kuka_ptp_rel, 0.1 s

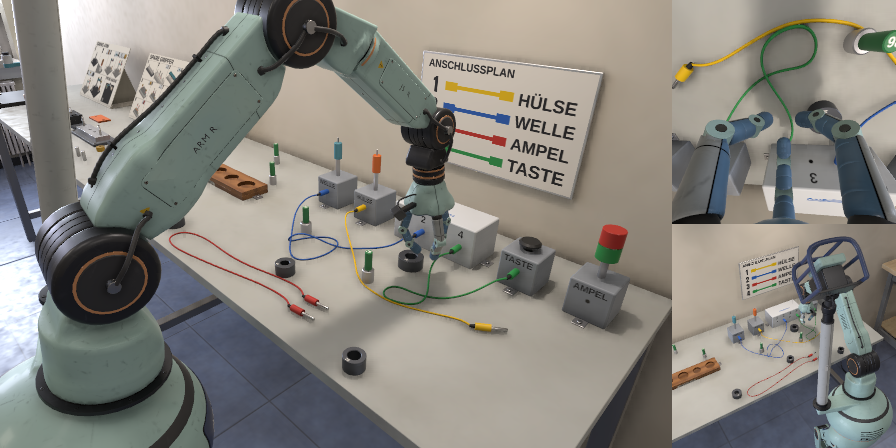R joints -13 34 87 -7 47 -60, 555 110 85, 9 -4 -99, 22 98 -2, 31, tips 0 -23 147, 21 12 147, -20 11 147. Torso joints 280. Base. Camera 27 -573 574, 38 81 -46, 91 -42 0

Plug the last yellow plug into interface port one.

PTP_REL {A1 2.24, A2 0.40, A3 -0.74, A4 1.14, A5 1.09, A6 0.58}
GRIP(30.3)
